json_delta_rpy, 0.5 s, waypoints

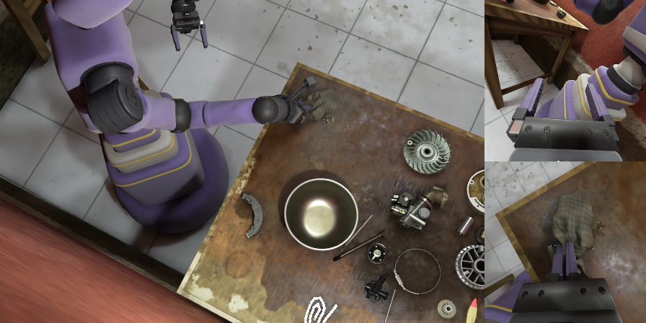R 468 -165 20, 61 17 -77, 35 -94 6, 2. L 240 125 6, -10 -98 -15, -95 5 30, 68. Camera 260 -677 1312, 1 31 -95, 95 -30 -9

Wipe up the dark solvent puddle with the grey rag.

{"right": {"position": {"x": 53.3, "y": 13.7, "z": -1.0}, "rotation": {"roll": 0.3, "pitch": 0.1, "yaw": 0.3}, "grip": 0.00}, "left": {"position": {"x": 0.3, "y": 0.3, "z": -0.2}, "rotation": {"roll": 0.1, "pitch": 0.0, "yaw": 0.0}}}
